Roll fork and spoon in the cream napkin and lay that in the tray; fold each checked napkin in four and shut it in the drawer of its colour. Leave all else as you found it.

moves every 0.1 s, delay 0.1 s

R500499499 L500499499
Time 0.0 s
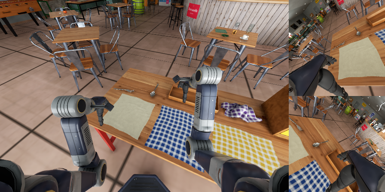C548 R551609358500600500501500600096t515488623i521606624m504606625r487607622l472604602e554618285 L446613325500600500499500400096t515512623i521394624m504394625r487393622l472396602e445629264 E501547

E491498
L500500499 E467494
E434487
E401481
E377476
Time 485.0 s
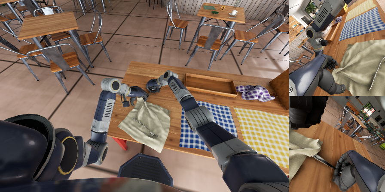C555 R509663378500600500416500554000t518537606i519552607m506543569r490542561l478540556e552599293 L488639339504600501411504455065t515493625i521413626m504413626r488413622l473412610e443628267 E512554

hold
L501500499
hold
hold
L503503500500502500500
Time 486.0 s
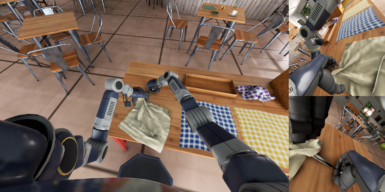C555 R509663378500600500416500554000t518537606i519552607m506543569r490542561l478540556e552599293 L491645341503600501407503464065t515493625i521413626m504413626r488413622l473412610e443628269 E512554

L507514501500504500500
L505513501500503499500
L502513500
L501513499
L500513499
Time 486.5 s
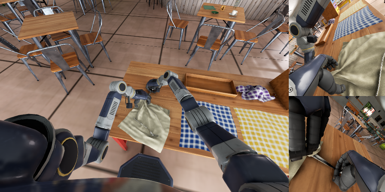C555 R509663378500600500416500554000t518537606i519552607m506543569r490542561l478540556e552599293 L494653342504600500405504468065t515493625i521413626m504413626r488413622l473412610e443628268 E512554

L500512499
L500511499
L500510499
L500508499
L500505499
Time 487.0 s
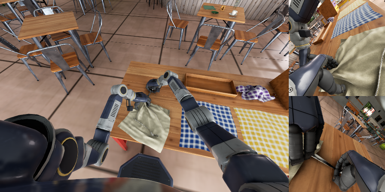C555 R509663378500600500416500554000t518537606i519552608m506543569r490542561l478540556e552599293 L494658342504600501405504468065t515493624i521413626m504413626r488413622l473412610e444629266 E512554

hold
L500505499500500500500t500495500i500504500m500505500r500504500l500502500
Ll500502500
Li500504500m500505500r500505500l500508499
Lt499495500i500505500m500505500r500505500
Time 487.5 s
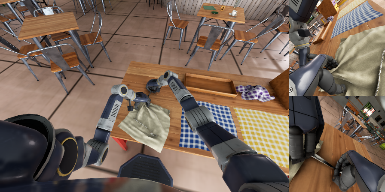C555 R510663378500600500416500554000t518537606i519552608m506543569r490542561l478540556e552599293 L493658343502600501405502467060t516493624i521417626m504418626r488417622l473417611e444628267 E512554

Lt499488500i500511500m500506500r500510500l499504498
Lt499498500i500505500m500506500r500505500l499501499
Lt499499500i500510500m500512500r500511500l500505500
Li500506500m500506500r500506500l500506500
Li500512499m500511499r500512500l500513500
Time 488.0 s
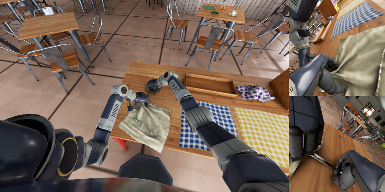C555 R509663378500600500416500554000t518537606i519552608m506543569r490542561l478540556e552599293 L493658343502600501405502467048t515492624i521429626m504430626r488430622l473425609e444628267 E512554

Lt500488500i500504499m500502499r500505500l500508500
Lt501471496i500510497m501506498r500504499
Lt503456489i499515494m501508496r500502499l500502500
Lt504457486i499518493m501511496r500503500l500503500
Lt503473489i499515495m500511497r500506500l500507500
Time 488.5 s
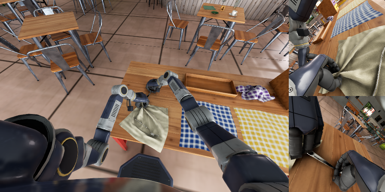C555 R509663378500600500416500554000t518537606i519552607m506543569r490542561l478540556e552599293 L494659342503600501405503468001t517459618i520445621m505441622r488437621l472435609e444629266 E512554

Lt502483493i500514496m500508499r500507500l500508500
Lt502482492i500515495m500508499r500506500
Lt503479490i500517494m500509498r500506500l500506500
Lt502477489i499518493m500509497r500506500l501505500
Lt502476488i497519493m500510497r500506500l501505500
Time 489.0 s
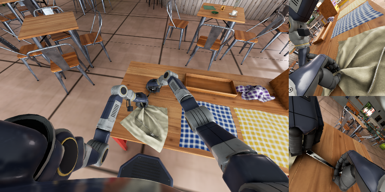C555 R509663378500600500416500554000t518537606i519552608m506543569r490542561l478540556e552599293 L494659342504600501406504467000t517460620i524446623m504447623r488447622l472445609e444629266 E512554

Lt502475488i496519492m501510497r500505500l500505500
Lt505474487i501522491r500504500l500504500
Lt504472486m501510496r500503500l500503500
Li499523490
L500503497t504470485i498523490m501510496
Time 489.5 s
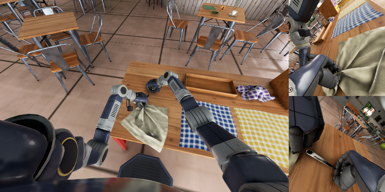C555 R509663378500600500416500554000t518537606i519552608m506543569r490542561l478540556e552599293 L494659343504600501406504467000t516460621i521447625m503451624r488453622l472450609e444629266 E512554

Lt504469484i498524489m502510496
Li498525489m503510496
Lt504467483i498526488m503511495
Lt504466482
Lt504465482i497526487m503511495
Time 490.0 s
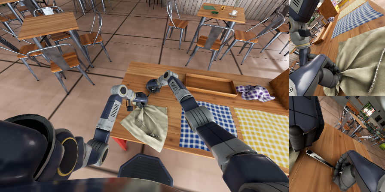C555 R509663378500600500416500554000t518537606i519552608m506543569r490542561l478540556e552599293 L494659343504600501406504467000t516462623i521449626m502454625r488453622l472451609e444629266 E512554

Lt504464481
hold
Lm502510494
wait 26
R500498499 L499501498t503467482i496525487
R500496499 L499499499t502470486i496523489m501508495
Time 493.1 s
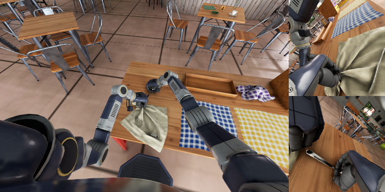C555 R509663378500600500416500554000t518537606i519552608m506543569r490542561l478540556e552599293 L493658343504600501406504468000t517461623i522448626m504454625r488453622l472451609e444629266 E512554

R500494499 L498497500t502473488i497521490
R500493499 L497496501t501476490i497520491m501507496
R501492498 L495496503t501477490
R501492498 L493498504500501500500t501479491i498520492m501506497
R501493498 L491499506500502500500
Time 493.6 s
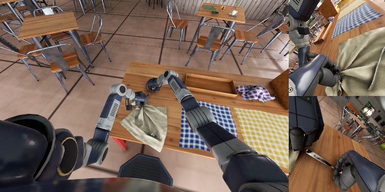C555 R510660378500600500416500554000t518537606i519552608m506543569r490542561l478540556e553600293 L492657344504600501405504468000t517461623i521447626m504454625r488453622l472451609e443628268 E512554

R502493498 L489499508500503500500t501480491i499519492
R502493497t501506497i501495498m500500499l501500499 L487499509500503500500t501480492
R502493497 L486500509500503500500m502505497
R502493497t501507496i501494497m500501498r500500499e506499500 L487500508500503500500i499517493
R503494496500501500500t501508495r500500498l500500499 L488499507500503500500
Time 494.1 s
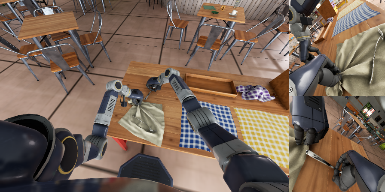C555 R510657378500600500416500554000t518537607i520551608m506543569r490542561l479540555e556601292 L485657348504600500404504473000t517462624i520448626m504454625r488453622l472451609e441627273 E512554

R504496496t500509495i500494496m500501498l500500498 L491499505501502500500t501480492
R504497495500502500500t500510494i500493496l500501498 L494499503501502500500
R506497494500503500500 L497500501t499486495i498510496m500500498r499496500l499497500
R507497493500504500500t502511494i502492496m500500498r499501498 L499499500t498493498i499503498m499495499r500494500l500495500
R508497492500506500500 L500499499t498507500i499489500m499483500r500486500l500484500
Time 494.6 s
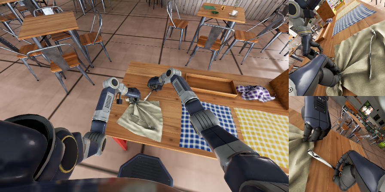C555 R513655375500600500418500558000t518537607i519551607m506545566r490542559l479541553e559604289 L481657351504600501403504476000t517461624i522448626m504453625r487451622l472449609e441626275 E512554

R510497492500507500500t502512493i502491495m500500498l500500499 Lt498502501i499496499m500491500r500493500l500494500
R510498491500508500500t502513492i502491494r500501498 L500500499t498512501i499487499m500485500r500492499l500490500
R511498490500509500500 Lt499504500i500495499m500496500r500495500l501496500
R511497489500509500500 L499500499t500511500i500489500m500489500r500490500l499488500
R511497490500509500500i502490494m500500499l500501499 L499499499500499500500t500516500i500484500m500485500r500484501l500485500
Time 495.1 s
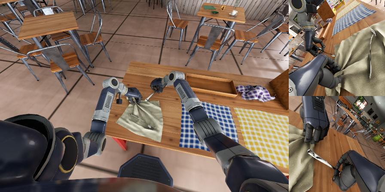C555 R518654371500600500428500569000t518537607i519551607m507545564r490543557l478541552e563611281 L481657351504600501403504476018t515469624i521436625m504436625r487438621l472436609e440626275 E512554

R511498490500509500500 L496495498500497499500t500520500i500480500m500484500r500480500l500482500
R511498490500509500500 L492489496501494498500t500515500i500486500m500486500
R510498490500509500500 L486482494502490497500r500490500l501494500
R509498491500508500500 L482477492502487495500r500496500l501496500
R509498492500507500500 L481475490502485494500
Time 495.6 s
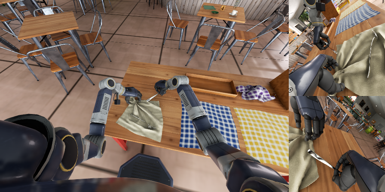C555 R524653366500600500440500580000t518537607i519551607m507545563r490543556l478542551e565616274 L476652349507600503407508465059t515490624i521416625m504416625r487416622l472416610e441628269 E512554

R508498493500506500500 L482475490502485495500
R506499494500505500500 L484478492502487496500
R505499495500504500500 L488483494501491497500
L494491496500495498500
L498497499
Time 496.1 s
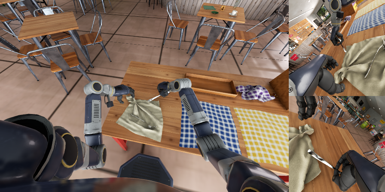C555 R527653364500600500449499586000t518537607i519551607m507545563r490543556l478542551e566618270 L468640346514599509418517446060t515491624i521416625m504416625r487415622l473414610e443629262 E512554

hold
hold
hold
hold
R498499494500503500500 L499499502501499500500t500499500i500501500m500501500r500501500
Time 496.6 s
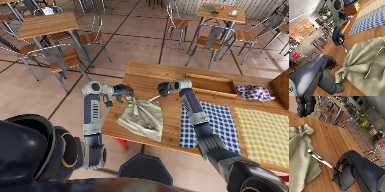C555 R527653364500600500448500586000t518537607i519551607m507545563r490543556l478542551e566618270 L468640346515599509418517445060t515491624i521416625m504416625r487415622l473414610e443629262 E512554

R495498488500506500500 L497500506501498500500t500497500i500503500m500503500r500503500l500502500
R493497484501508500500 L495500508500497500500t500494500m500501500
R493497483501509500500 L494500509500496500500t500497500i500503500m500503500r500503500
R492497481501510500500 L493500511500496500500t500496500i500502500m500501500l500502500
R491497479501510500500 L493501513500496500500t500491499i500505500m500504500r500503500l500503500
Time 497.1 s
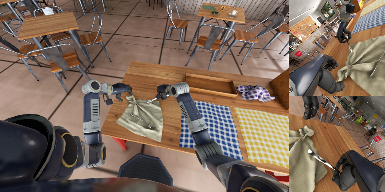C555 R524652356500600502462498592000t518537607i519551607m507545563r490543556l478542551e563623262 L465641351514599510422517440052t515486624i521420625m504419625r487419622l473416610e442629265 E512554

R490497478501511500500 L493501514500495500500t500498500i500501500m500501500
R490496478501512501500 L493501513500495500500t500493500i500505500m500503500r500503500l500503500
R490496478501512501500 L493500512501496500500t500503500i500501500m500502500
R491497478501512500500 L493500511501496500500t500501500i500502500m500504500r500503500
R490498479501512500500 L494500510500497500500t500502500r500502500l500502500
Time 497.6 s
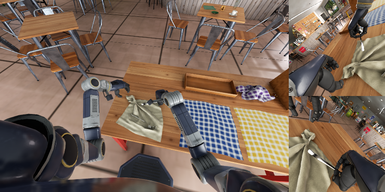C555 R519650345499600504483496599000t518537607i519551607m507545563r490543556l478542551e558627252 L461641358513598511427518434044t515482624i521424625m504423625r487422622l473420610e440628269 E512554

R490498480501512500500 L496500508500497501500t500499500i500502500m500503500r500503500
R490498481501511500500 L498500505t500496500i500503500m500501500l500503500
R491499481500511500500 L499500503500499500500t500499500i500501500m500501500l500501500
R491500483500511500500 L499499501t500495500i500503500m500502500l500501500
R490500484501511499500t501513491i501491495 Lt500501500i500499500m500501500
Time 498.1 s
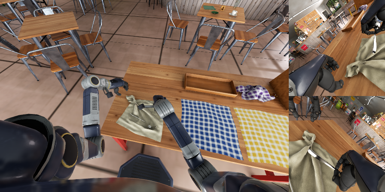C555 R514650335500600506505494600000t518537607i519551607m507545563r490543556l478542551e556629246 L460642362513599511429517432039t515480624i521426625m504426625r487425622l473423610e440627271 E512554

R488501484501512499500
R487502483500513500500 Li500499500m500499500
R488502484500514500500
R489502485500514500500
R488503485500512500500
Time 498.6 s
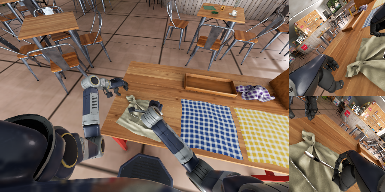C555 R507651327502600506530493595000t518537607i521549607m507545563r490543556l478542551e553628248 L460642362513599511429517432040t515481624i521426625m504425625r487425622l473423610e440627271 E512554

R489504486500511500500
R490504488500510500500
R491503490500509500500t501514490i499493496
R494504492500506500500
R496504494500504500500
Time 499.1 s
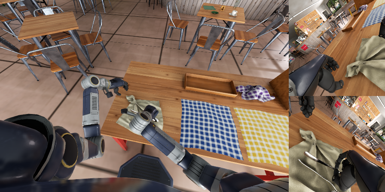C555 R502653321503600507546493589000t518537607i522549607m507545563r490543556l478542551e551628251 L460642362513599511429517432040t515481624i521426625m504425625r487425622l473423610e440627271 E512554

R498505496
R498506498
R499508498
R499508498
R500508498
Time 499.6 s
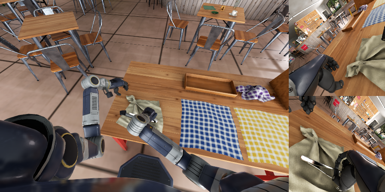C555 R501657320503600506547493588000t518538607i522549607m507545563r490543556l478542551e550628251 L460642362513599511429517432040t515481624i521426625m504425625r487425622l473423610e440627271 E512554

R500508498
R500507498
R500505499
R500503499
Rt502511493i498496499
